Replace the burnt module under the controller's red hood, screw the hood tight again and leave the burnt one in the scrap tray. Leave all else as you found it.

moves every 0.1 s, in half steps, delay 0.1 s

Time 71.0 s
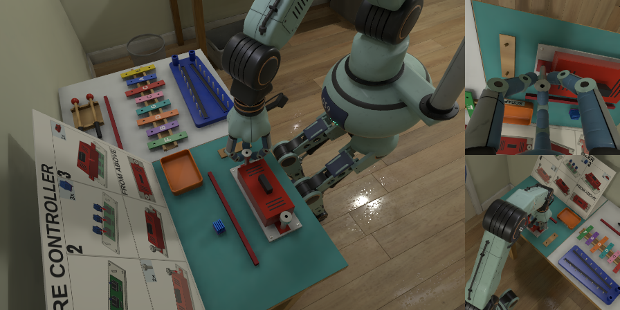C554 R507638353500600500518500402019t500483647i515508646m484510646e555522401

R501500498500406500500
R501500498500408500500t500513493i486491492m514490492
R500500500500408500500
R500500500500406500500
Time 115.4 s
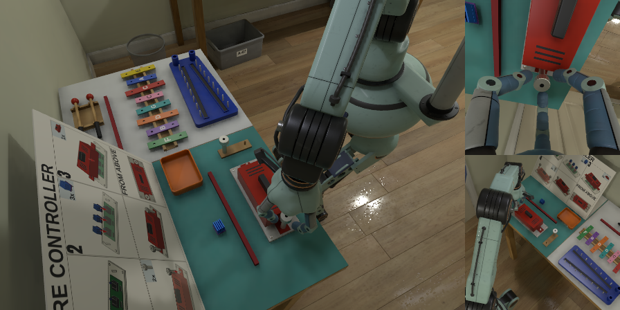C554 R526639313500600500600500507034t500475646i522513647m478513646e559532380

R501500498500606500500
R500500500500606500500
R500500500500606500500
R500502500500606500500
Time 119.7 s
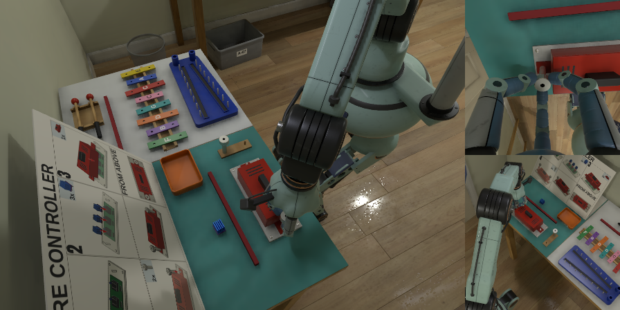C554 R526639313500600500510500600019t500483646i515510646m484509646e559532380

R500498500500434500500t500509496i488491493m512494494
R502500501500422500500t500508496i490492494m511495495
R503500499500412500500t500509496i489491494m512495494
R503500499500406500500t500510495i488490493m513494493
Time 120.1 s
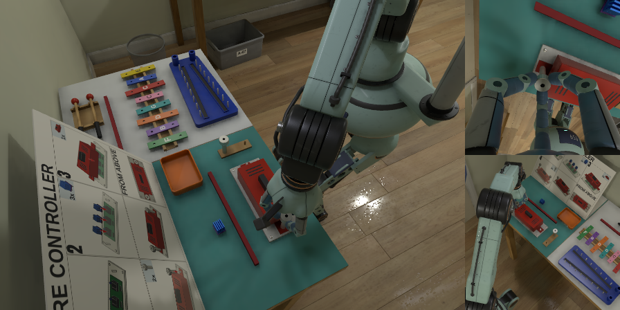C554 R526639313500600500465500594019t500483646i515510646m484508646e559532380

R502500501500402500500t500511495i486489492m515493492
R500500500500400500500t500512495i485488491m516492492
R500500500500402500500
R500500500500402500500
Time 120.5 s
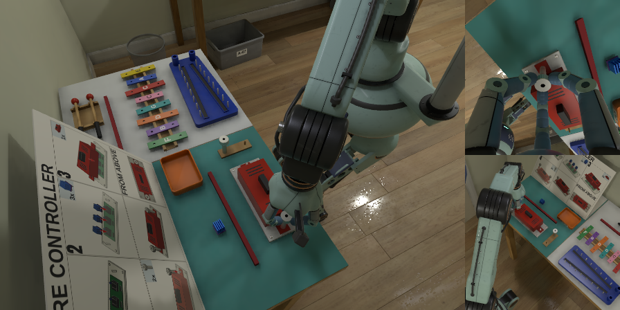C554 R526639313500600500408500538019t500483646i515509646m485509646e559532380

R500500500500400500500
R501500498500400500500
R501500498501402498500
R500500500501402498500
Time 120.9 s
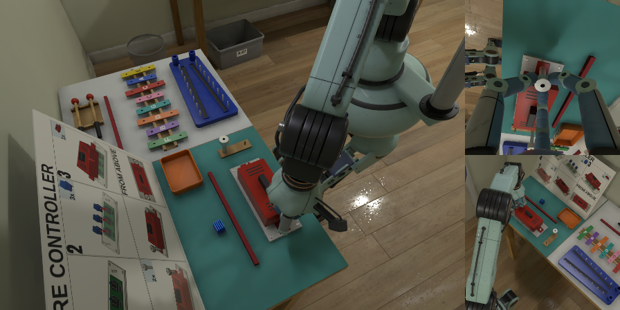C554 R526639313500600500406500465019t500483646i515509646m484509646e559532380

R500500500500400500500
R500500500500400500500
R500500500500402500500
R502500501500402500500
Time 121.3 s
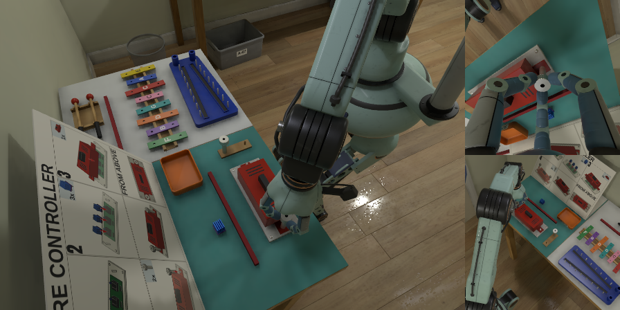C554 R526639313500600500447500415019t500483646i515509646m484509646e559532380

R503500499500400500500
R503500499500400500500
R501500498500400500500t500512494i487489491m517494491
R500500500500402500500
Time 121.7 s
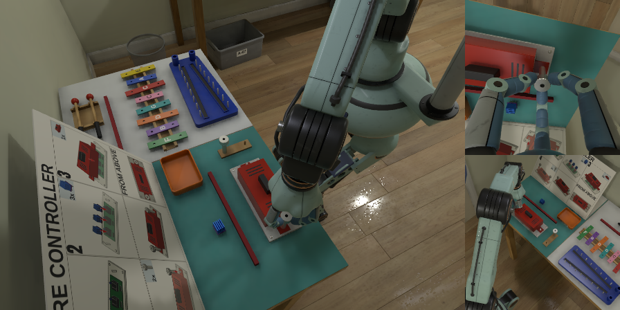C554 R526639313500600500519500402019t500483646i514509646m484508646e559532380

R500500500500402500500
R503500499500402500500
R503500499500402500500
R502500501500400500500
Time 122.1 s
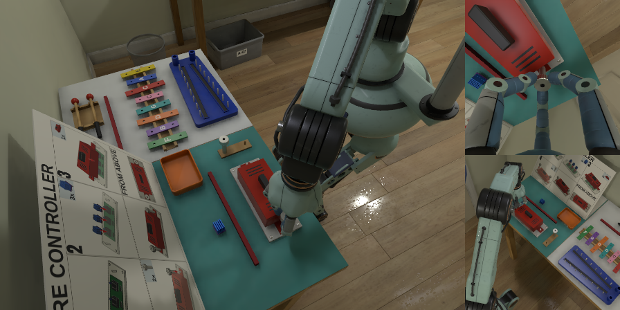C554 R526639313500600500586500448019t500482646i515508646m485509646e559532380

R502500501500400500500
R500500500500400500500
R500500500500402500500i486490492m515493492
R500500500500402500500
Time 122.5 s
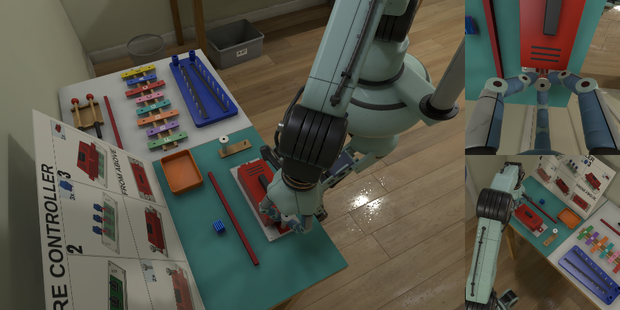C554 R526639313500600500598500521019t500483646i516508646m485509646e559532380

R500500500500400500500
R500500500500408500500
R500500500500442500500
hold
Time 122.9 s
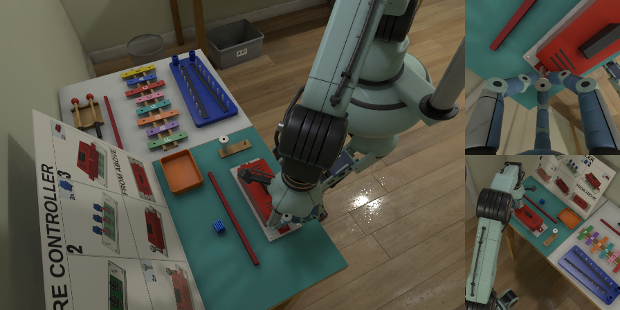C554 R526639313500600500567500575019t500483646i516509646m485509646e559532380

Rt500510495i488491493m512494494
Rt500508496i490492495m510496495
Rt500506497i493494496m508497496
Rt500502499i497498499m503499499
Rt500499500i501500500m499500500
Rt500497500i502501500m498501500
Rt500495500i504502500m496502500
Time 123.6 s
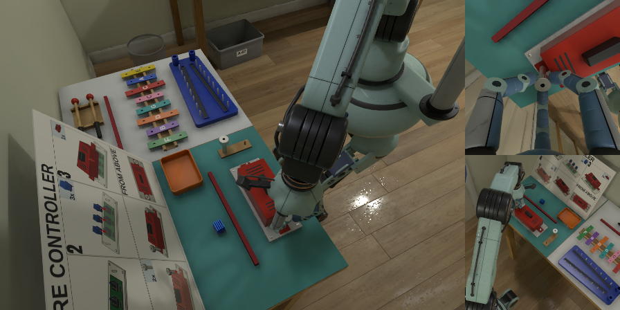C554 R526639313500600500560500580022t500481646i517510647m484509646e559532380

Rt500494500i505503500m495503500
Rt500496500
hold
Ri501501500
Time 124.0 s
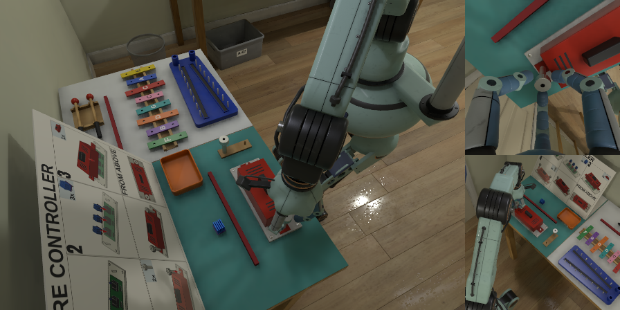C554 R526639313500600500560500580033t500475646i521512647m479512646e559532380

hold
R502498501500502500500
R502498501500512500500
R500500500500524500500
R501502498500538500500
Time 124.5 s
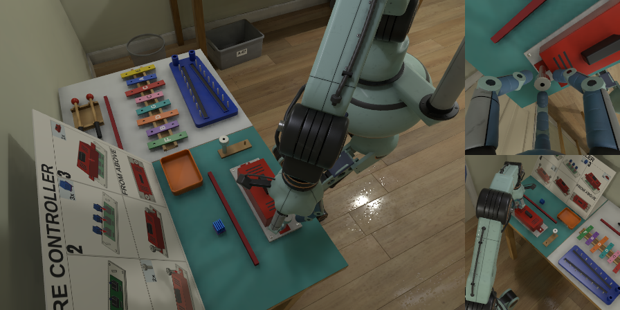C554 R526639313500600500563500578034t500475646i522513647m478512646e559532380

R501500498500550500500
R500500500500566500500
R500500500500578500500
R500500500500590500500
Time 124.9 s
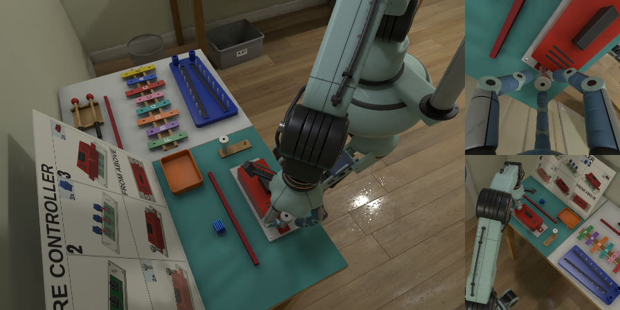C554 R526639313500600500587500549034t500475646i522513647m478512646e559532380

R500500500500600500500
R500500500500606500500
R500500500500606500500
R500500500500606500500
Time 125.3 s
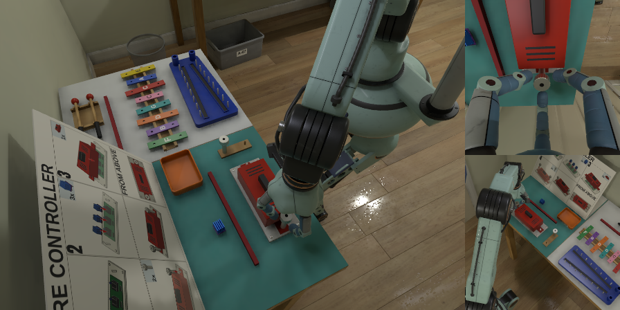C554 R526639313500600500597500477034t500475646i522513647m478512646e559532380

R500500500500606500500
R498500499500606500500
R498500499500606500500
R500500500500606500500
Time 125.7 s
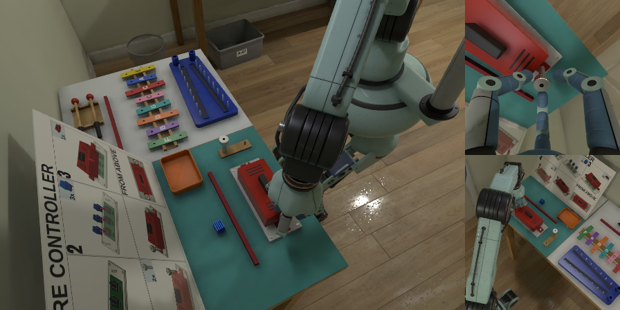C554 R526639313500600500542500409034t500475646i522513647m478512646e559532380

R502500501500606500500
R500500500500606500500
R500500500500606500500
R499500502498606499500
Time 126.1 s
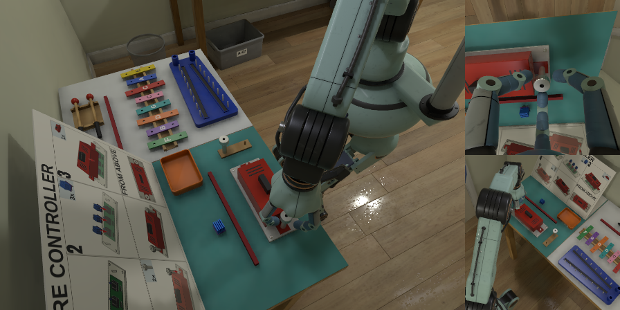C554 R526639313500600500464500407034t500475646i522513647m478512646e559532380

R499500502498606499500
R500500500500604500500
R500500500500606500500
R500500500500606500500
